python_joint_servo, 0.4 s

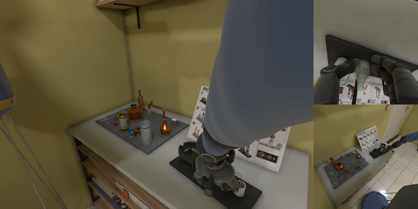R joints 75 87 -121 112 -19 -19 1, 546 -603 44, 43 7 -90, -16 99 0, 30, tips 0 -27 177, 15 25 178, -15 25 178. Torso joints 839. Base. Camera 102 -747 535, 68 62 -38, 65 -75 -5
arm.servo_j([1.311, 1.521, -2.117, 1.954, -0.337, -0.330, 0.018])
arm.gripper.move(0.030)
arm.move_thumb(0.000, -0.027, 0.177)
arm.move_index(0.015, 0.025, 0.178)
arm.move_middle(-0.015, 0.025, 0.178)
torso.move(0.839)
base.move(0.000, 0.000, 0.000)

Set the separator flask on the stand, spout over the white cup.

arm.servo_j([1.303, 1.523, -2.115, 1.927, -0.304, -0.270, -0.079])
arm.gripper.move(0.031)
arm.move_thumb(0.000, -0.028, 0.177)
arm.move_index(0.015, 0.026, 0.178)
arm.move_middle(-0.015, 0.026, 0.178)
